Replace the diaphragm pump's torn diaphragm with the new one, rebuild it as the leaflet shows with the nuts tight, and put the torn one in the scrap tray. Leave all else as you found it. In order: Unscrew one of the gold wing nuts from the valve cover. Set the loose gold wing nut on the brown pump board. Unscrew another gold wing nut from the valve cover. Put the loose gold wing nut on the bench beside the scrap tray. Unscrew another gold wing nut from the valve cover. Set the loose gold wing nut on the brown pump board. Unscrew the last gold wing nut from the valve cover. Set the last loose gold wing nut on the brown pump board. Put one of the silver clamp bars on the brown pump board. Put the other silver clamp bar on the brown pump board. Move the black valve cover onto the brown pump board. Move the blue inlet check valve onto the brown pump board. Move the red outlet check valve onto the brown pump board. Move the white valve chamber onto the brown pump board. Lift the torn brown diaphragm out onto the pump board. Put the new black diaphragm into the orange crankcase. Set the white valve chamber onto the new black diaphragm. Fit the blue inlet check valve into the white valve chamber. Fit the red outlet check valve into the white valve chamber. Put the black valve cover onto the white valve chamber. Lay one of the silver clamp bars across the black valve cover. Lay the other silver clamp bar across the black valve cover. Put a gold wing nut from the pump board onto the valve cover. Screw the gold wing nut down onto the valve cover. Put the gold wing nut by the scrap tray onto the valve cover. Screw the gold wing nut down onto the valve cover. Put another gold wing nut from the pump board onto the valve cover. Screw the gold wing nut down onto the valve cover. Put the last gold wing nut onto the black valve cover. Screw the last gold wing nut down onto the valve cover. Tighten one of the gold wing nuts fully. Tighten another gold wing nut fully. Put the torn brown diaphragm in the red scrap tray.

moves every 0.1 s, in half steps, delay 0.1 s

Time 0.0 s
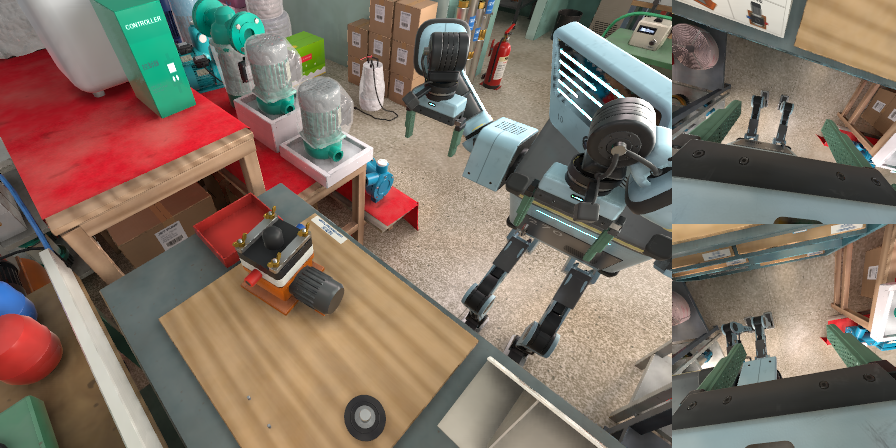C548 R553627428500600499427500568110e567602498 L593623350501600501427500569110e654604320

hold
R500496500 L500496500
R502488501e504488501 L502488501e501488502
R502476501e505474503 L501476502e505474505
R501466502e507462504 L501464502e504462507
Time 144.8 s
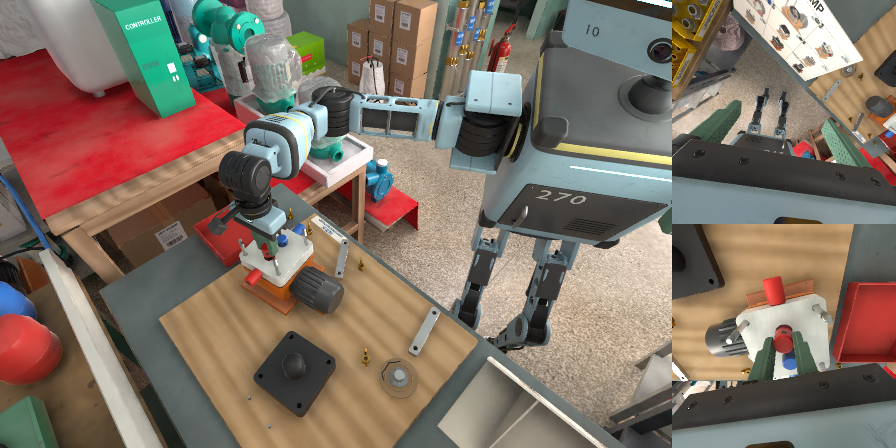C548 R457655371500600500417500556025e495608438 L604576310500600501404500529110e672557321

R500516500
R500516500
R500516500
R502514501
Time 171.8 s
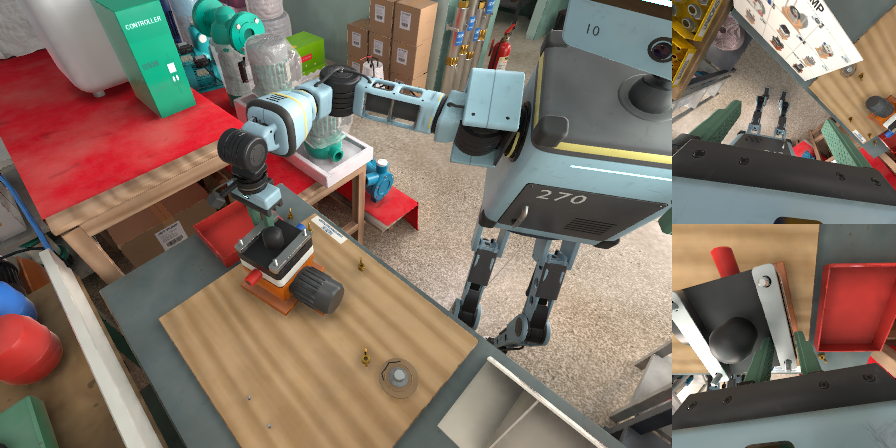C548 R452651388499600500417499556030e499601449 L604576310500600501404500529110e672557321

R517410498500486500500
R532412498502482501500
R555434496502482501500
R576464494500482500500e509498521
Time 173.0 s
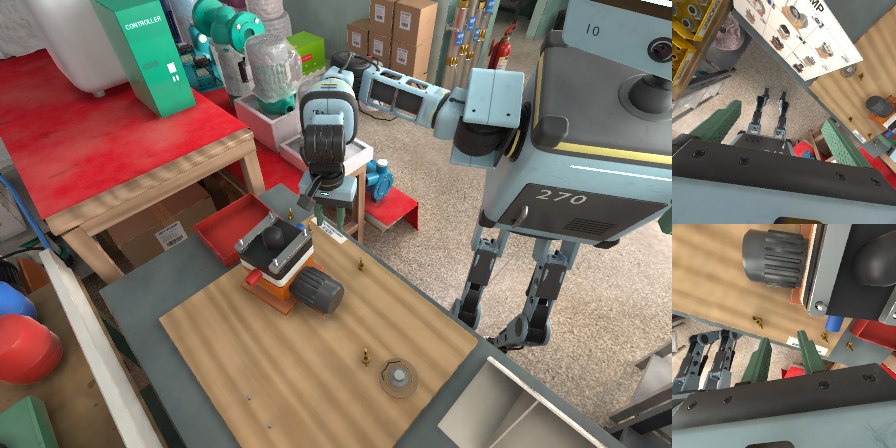C548 R495652383499600500402499521036e505598460 L604576310500600501404500529110e672557321

R562586494499482498500
R555590494499484498500
R545588496500484500500
R532584496500482500500
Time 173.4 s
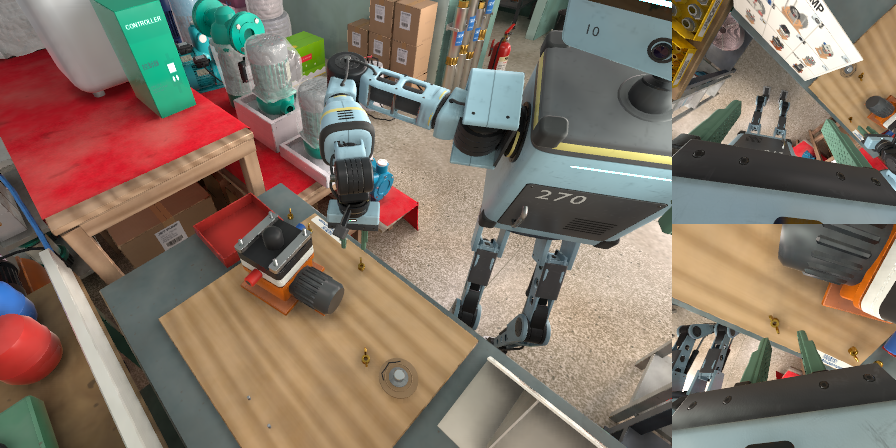C548 R507671382499600500400499509036e503599457 L604576310500600501404500529110e672557321

R519570499499482498500
R510552501499484498500
R504526501500490500500
R501508498
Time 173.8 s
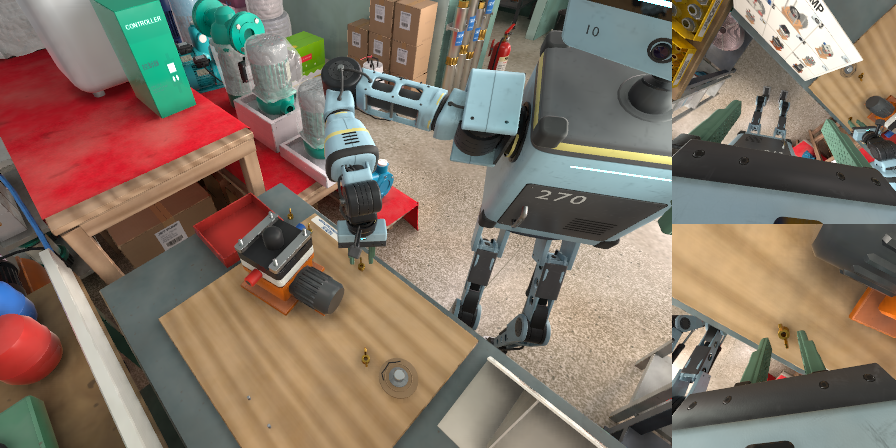C548 R510683382500600500400500497036e501600454 L604576310500600501404500529110e672557321

hold
hold
R499516502500496500500
R501532504500494500500
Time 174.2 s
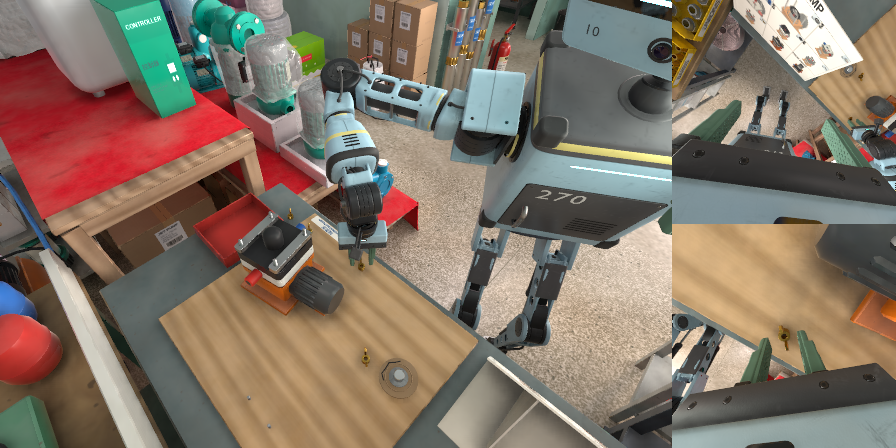C548 R510684382500600500400500496036e501600453 L604576310500600501404500529110e672557321

R501534502500494500500
R500524500
R499514502498498499500
hold
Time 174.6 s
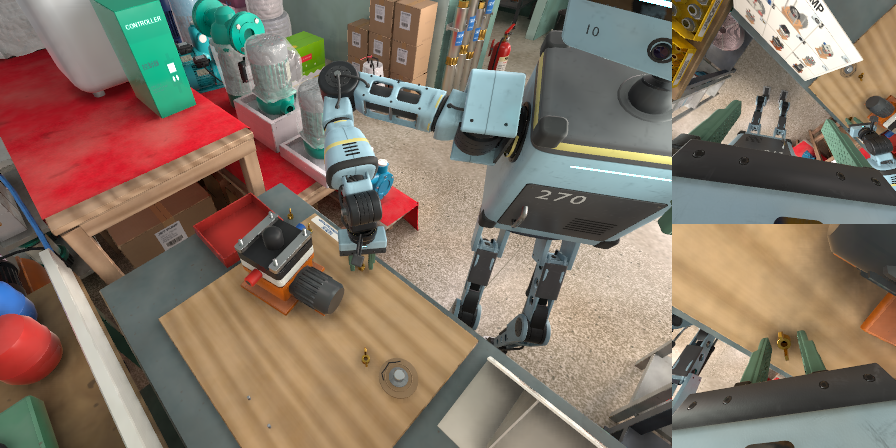C548 R510690382500600500400500493036e500601451 L604576310500600501404500529110e672557321

hold
R501498498500500500464
hold
hold
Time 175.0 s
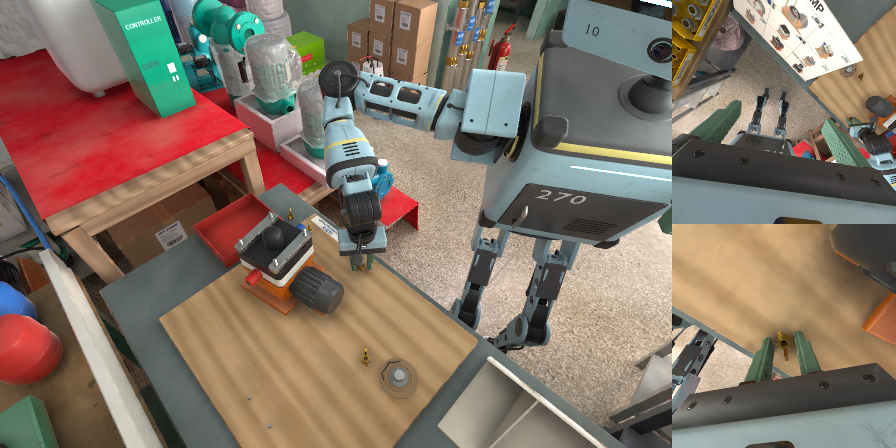C548 R510689382500600500400500493018e500601452 L604576310500600501404500529110e672557321

hold
hold
hold
R500474500500492500500
R498444499500486500500e511494522
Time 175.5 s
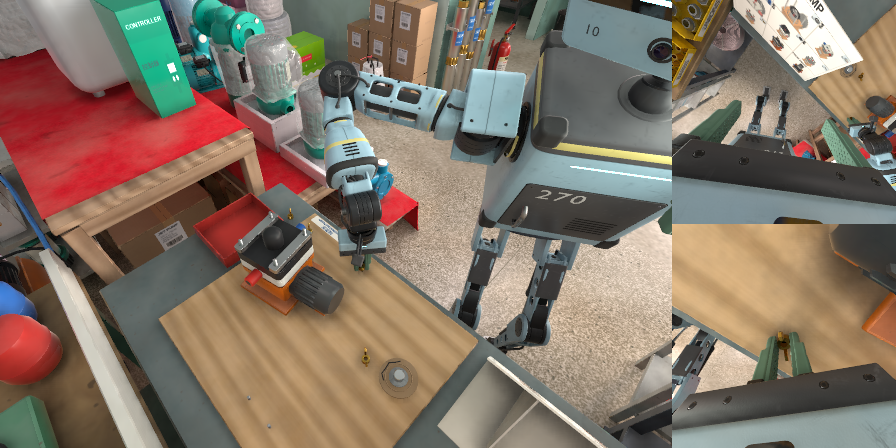C548 R510688382500600500400500491017e501601452 L604576310500600501404500529110e672557321

R493418502500480500500e516492531
R487404501500478500500
R479398501502476501500
R471398498502476501500
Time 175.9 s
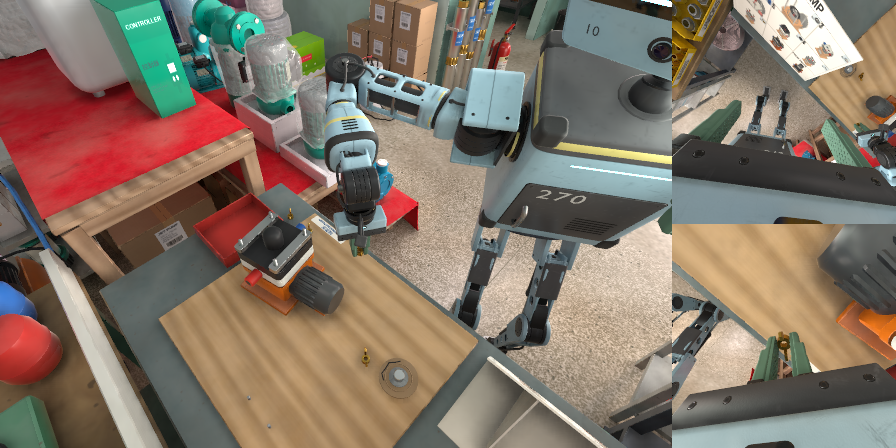C548 R507668382500600500403500475017e504598458 L604576310500600501404500529110e672557321

R460402495500476500500
R448408494500476500500
R434418492500476500500e491512487
R422428491500476500500
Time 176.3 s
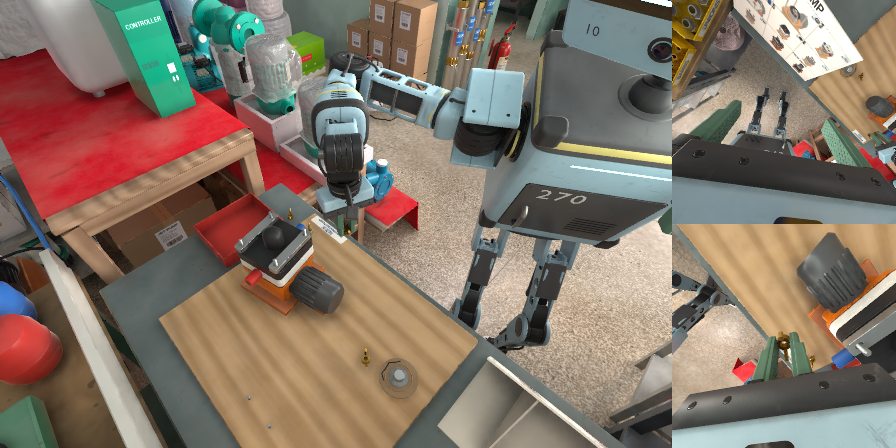C548 R497648381500600499409500459017e504599458 L604576310500600501404500529110e672557321

R414448489501478502500
R414470489501478502500
R432496492499476502500
R455514496499478502500
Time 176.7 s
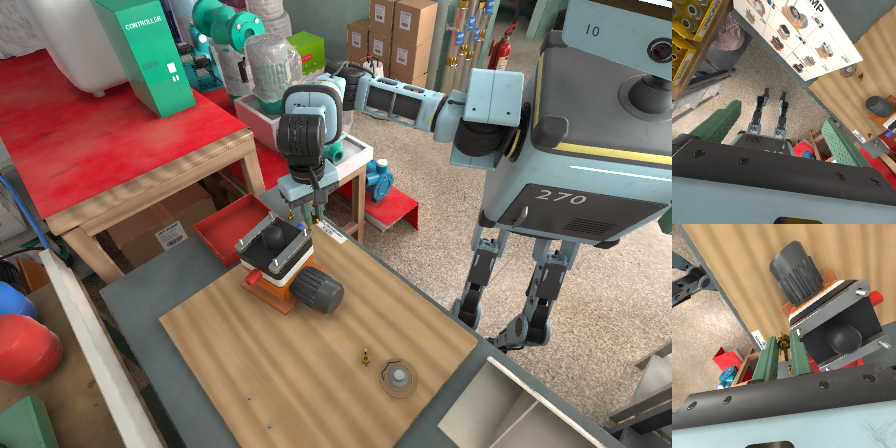C548 R480640380501600500418500443017e501601453 L604576310500600501404500529110e672557321

R478516498
R492506500500496500500
hold
hold
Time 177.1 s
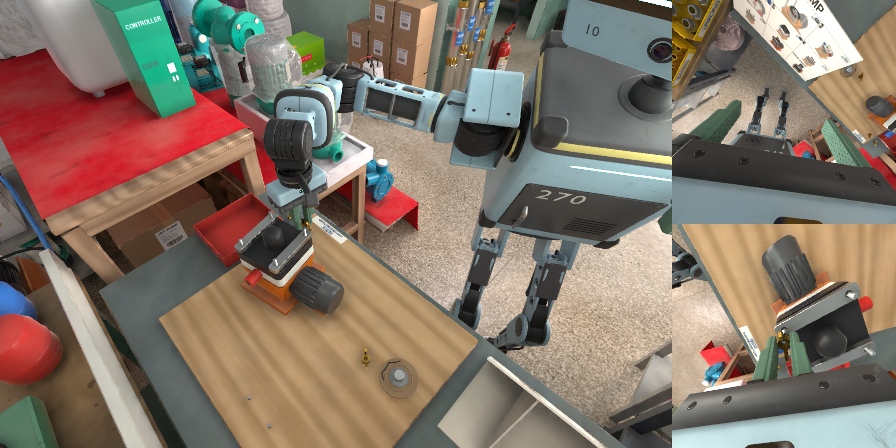C548 R477642379500600500421500439017e501601452 L604576310500600501404500529110e672557321

R502508494
R502516492
R502522494
R501522498
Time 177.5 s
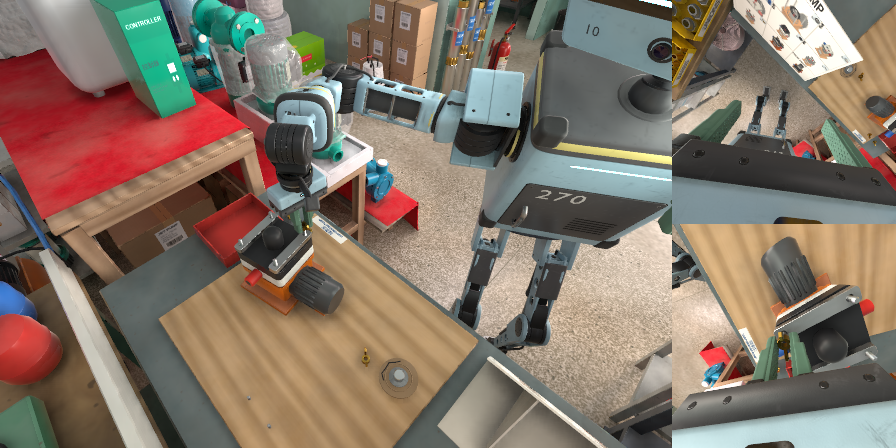C548 R477645378500600500421500439017e500601451 L604576310500600501404500529110e672557321

R500522500
R501524498500508500500
R501512498500546500500
R501506496500580500500
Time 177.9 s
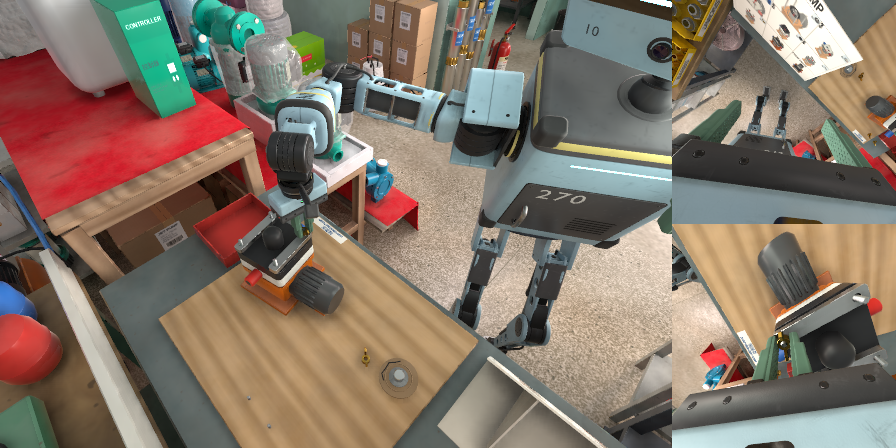C548 R477648379500600500413500450017e501600452 L604576311500600501404500529110e672557321

R501506496500562500500
R501506496501526498500
hold
hold
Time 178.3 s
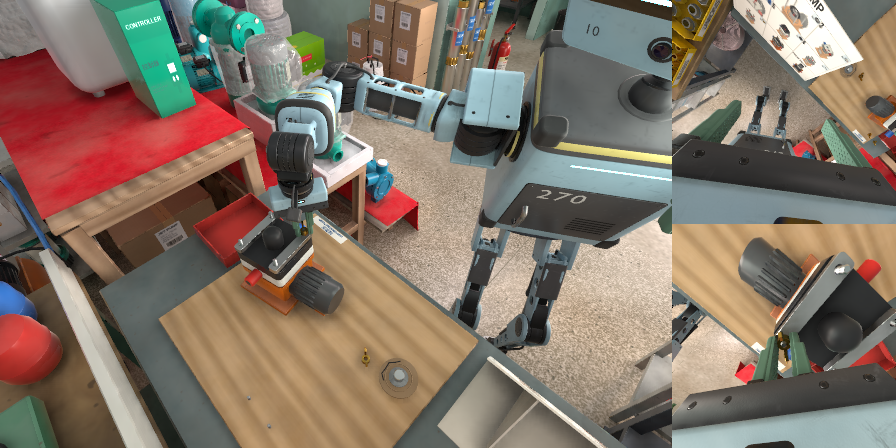C548 R477648379500600500403500476017e501600452 L604576311500600501404500529110e672557321

R502504499500500500531e501508504
R502500499
R508492500
R511482507
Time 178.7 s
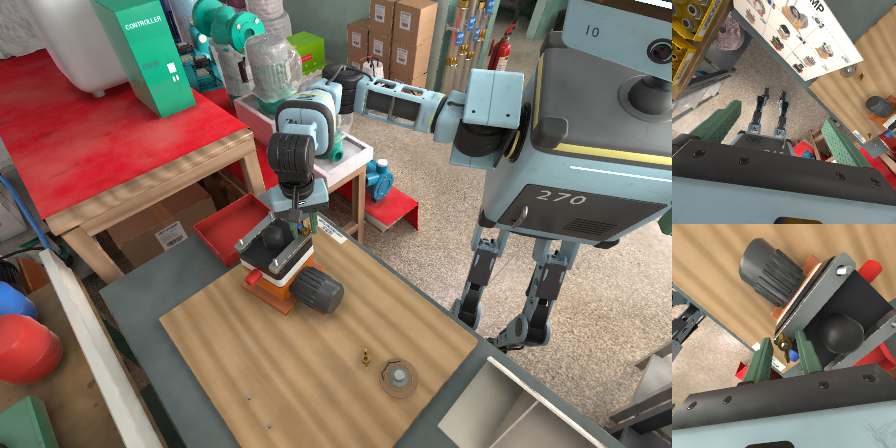C548 R478648378500600500403500476046e501601452 L604576310500600501404500529110e672557321

R511488530500496500500
R512496549500492500500
R523500546500490500500
R538500527500490500500
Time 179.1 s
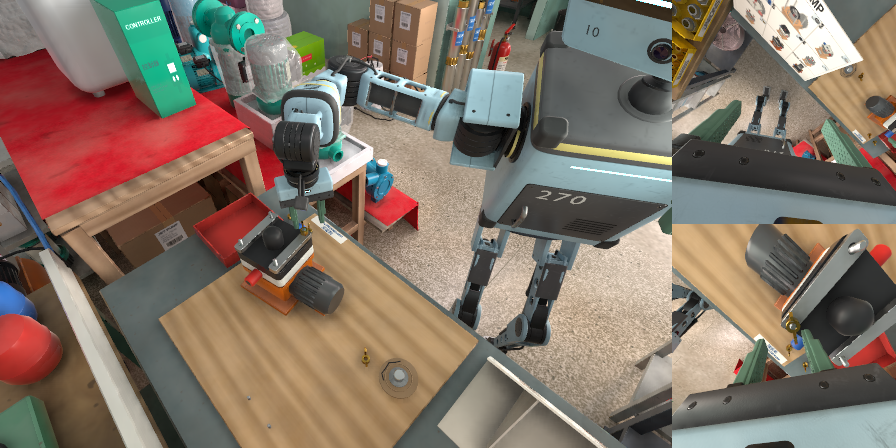C548 R481646386499600500404499471048e505598459 L604576310500600501404500529110e672557321

R546500498501490498500
R545500473501490498500
R530500452500488500500
R509500444500488500500
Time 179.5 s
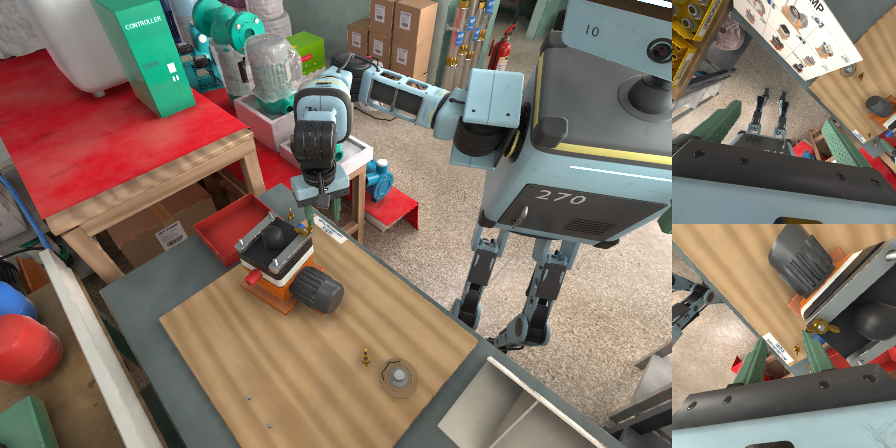C548 R489646382499600500407500464048e504598457 L604576311500600501404500529110e672557321

R486500451500490500500
R465500468500490500500
R454498496498490499500
R449500521498490499500
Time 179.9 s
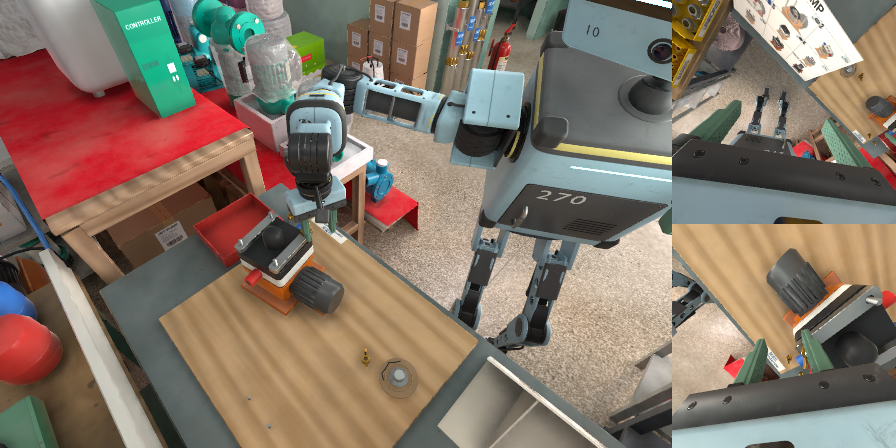C548 R483646376500600500410500457047e500601450 L604576310500600501404500529110e672557321

R459500545499490502500e516492533
R476500558499490502500e524490548
R501500558500490500500
R525500546500490500500
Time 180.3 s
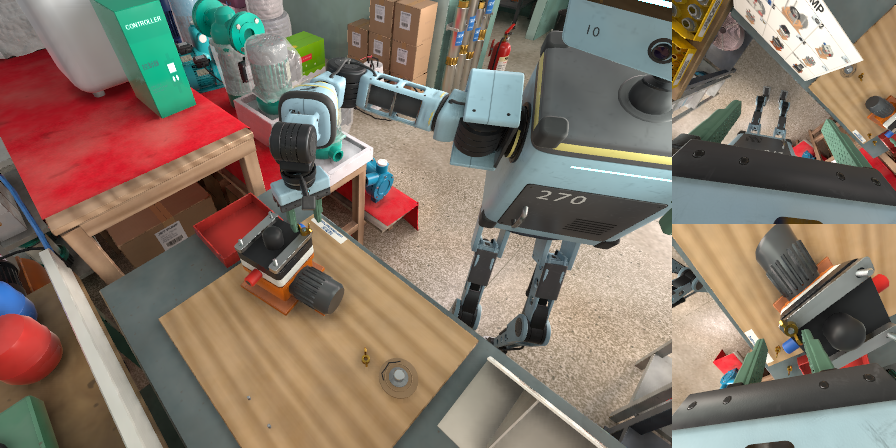C548 R478646386500600500413500450048e504599459 L604576310500600501404500529110e672557321

R542500520500490500500
R549500495502490501500
R544500468502490501500
R532500451501490498500
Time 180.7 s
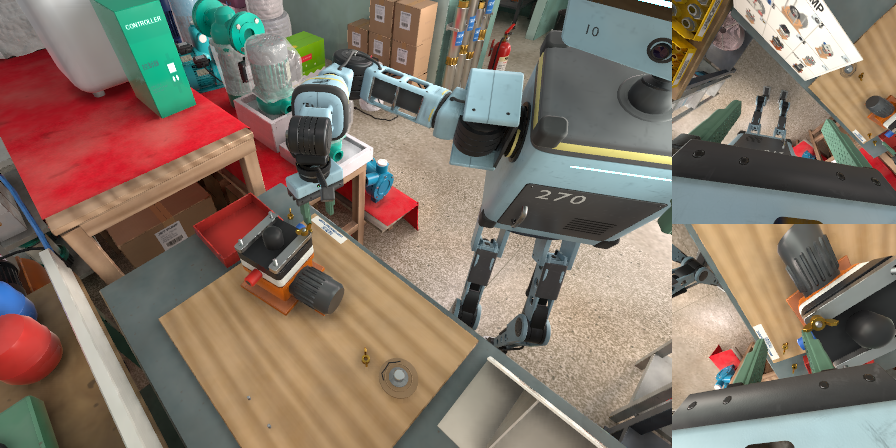C548 R487646386499600500417499444048e506598461 L604576311500600501404500529110e672557321

R508500446501490498500
R483500454500490500500
R461500475498490499500
R449500499498488499500
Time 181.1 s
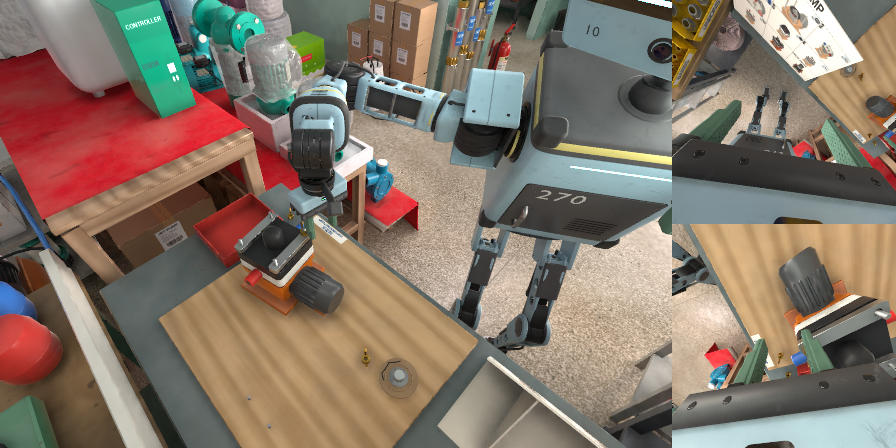C548 R485646377500600500421500438047e501600452 L604576310500600501404500529110e672557321

R448500525500488500500
R456500546500490500500
R479500556499492502500e523490544
R504500555499492502500
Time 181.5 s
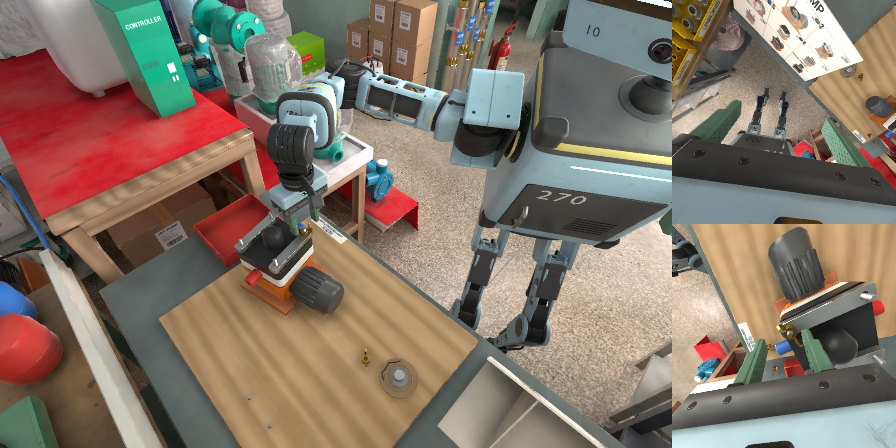C548 R477646385500600500427500432048e503599457 L604576310500600501404500529110e672557321

R529500537500490500500
R547500517502490501500
R553500487500490500500
R546500467500490500500
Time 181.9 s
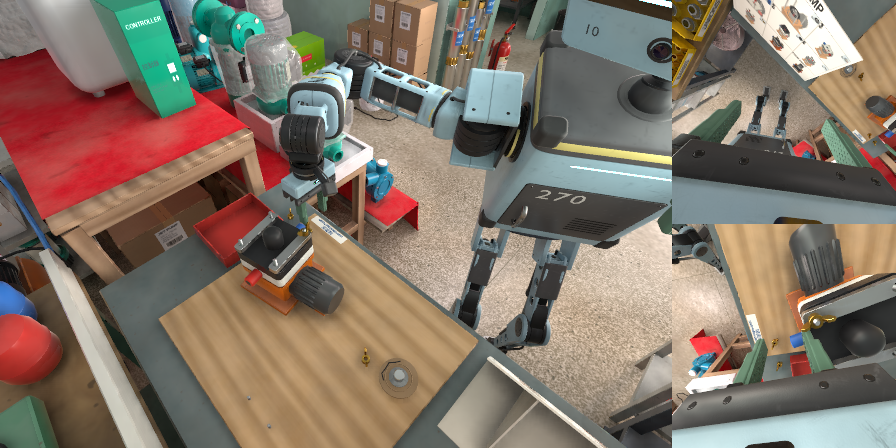C548 R484646389499600500432499427048e507597463 L604576310500600501404500529110e672557321

R528500452500488500500
R506500448500490500500
R476500460500490500500
R454500479500490500500
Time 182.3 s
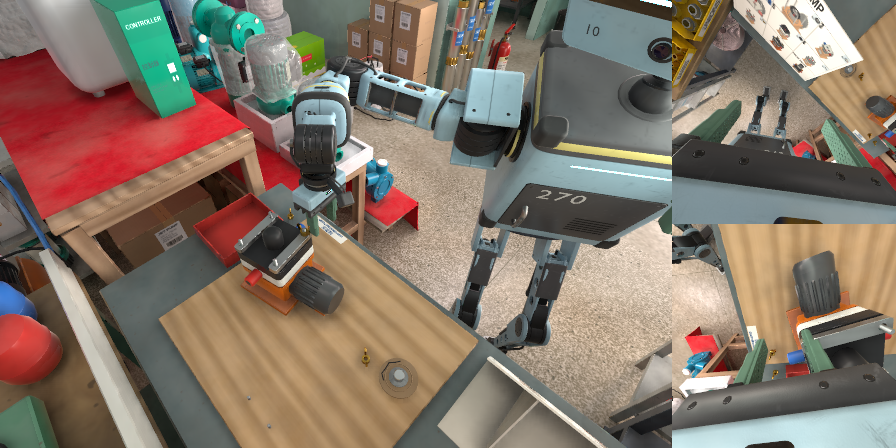C548 R486646379500600500438500422047e502600454 L604576310500600501404500529110e672557321

R443500503498490499500
R445500527498490499500
R461500545e515494529
R482500545
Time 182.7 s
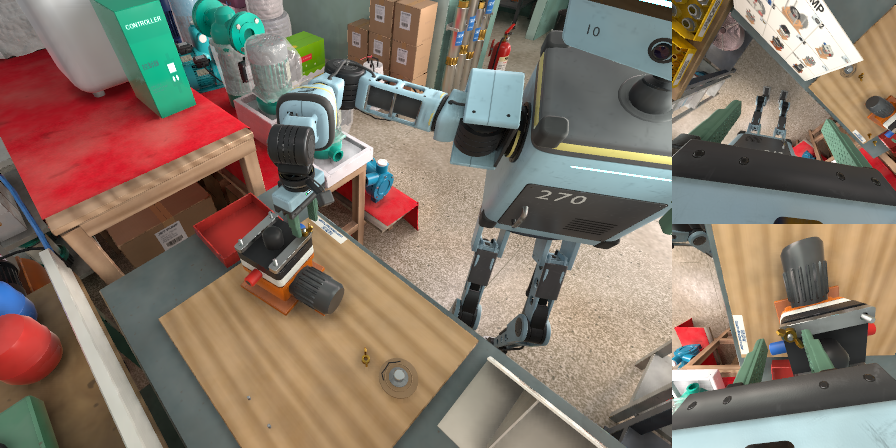C548 R476646384500600500443500418048e503599456 L604576310500600501404500529110e672557321

R502500499
R514500450
R512502447
hold
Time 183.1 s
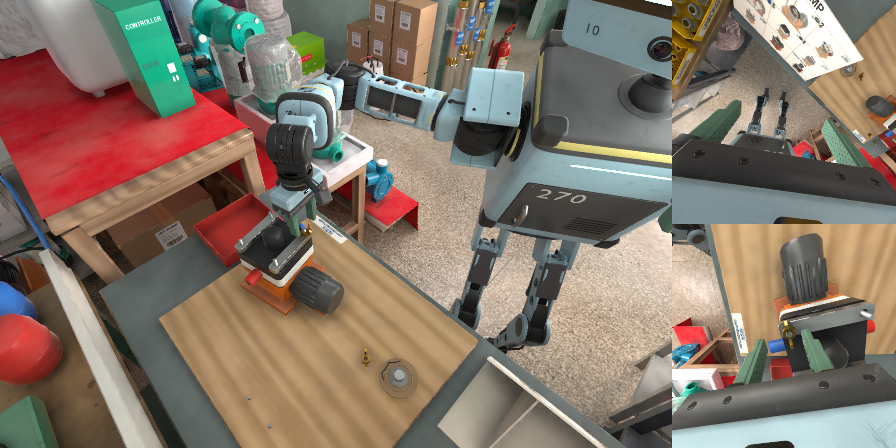C548 R477646379500600500443500418048e501601452 L604576310500600501404500529110e672557321

hold
R501498504
hold
R501500498
